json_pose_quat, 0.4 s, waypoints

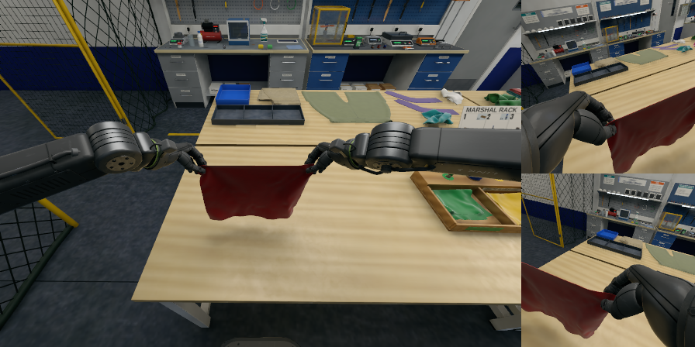R 498 -126 288, 0 50 -86, 100 0 0, 0, tips 12 38 102, 17 46 105, 3 47 104, -10 42 102, -23 44 92. L 497 154 287, 0 -50 -87, -100 0 0, 0, tips 13 -38 102, 18 -48 104, 4 -48 104, -11 -44 102, -23 -46 91. Base. Head 0 45. Camera 135 0 637, 71 0 -71, 0 -100 0
{"right": {"position": [0.498, -0.126, 0.288], "rotation": [0.185, -0.685, -0.681, -0.184], "gripper": 0.000, "thumb": [0.012, 0.038, 0.102], "index": [0.017, 0.046, 0.105], "middle": [0.003, 0.047, 0.104], "ring": [-0.010, 0.042, 0.102], "little": [-0.023, 0.044, 0.092]}, "left": {"position": [0.497, 0.154, 0.287], "rotation": [0.183, 0.682, -0.684, 0.181], "gripper": 0.000, "thumb": [0.013, -0.038, 0.102], "index": [0.018, -0.048, 0.104], "middle": [0.004, -0.048, 0.104], "ring": [-0.011, -0.044, 0.102], "little": [-0.023, -0.046, 0.091]}, "base": [0.000, 0.000, 0.000], "head": [-0.001, 0.786]}

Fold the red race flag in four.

{"right": {"position": [0.491, -0.126, 0.284], "rotation": [0.194, -0.682, -0.678, -0.192], "thumb": [0.014, 0.043, 0.100], "index": [0.018, 0.042, 0.104], "middle": [0.003, 0.045, 0.103], "ring": [-0.010, 0.043, 0.102], "little": [-0.023, 0.045, 0.092]}, "left": {"position": [0.488, 0.154, 0.289], "rotation": [0.175, 0.683, -0.686, 0.178], "thumb": [0.014, -0.044, 0.100], "index": [0.017, -0.043, 0.103], "middle": [0.004, -0.047, 0.104], "ring": [-0.011, -0.045, 0.102], "little": [-0.023, -0.047, 0.091]}}
